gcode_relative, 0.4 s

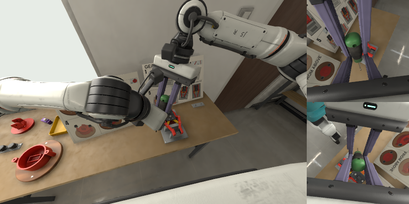R 380 -94 270, -18 21 -96, 76 65 0, 33. L 368 -82 235, 37 -46 -81, -77 -64 1, 35. Base. Head -10 49. Camera 147 -14 568, 65 -12 -75, -17 -98 0

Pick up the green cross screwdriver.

T1 G91 G1 X0.0 Y0.0 Z0.0 A0.0 B0.0 C0.0 S0.1
T2 G91 G1 X-0.3 Y1.2 Z1.4 A0.0 B0.0 C0.0 S52.1
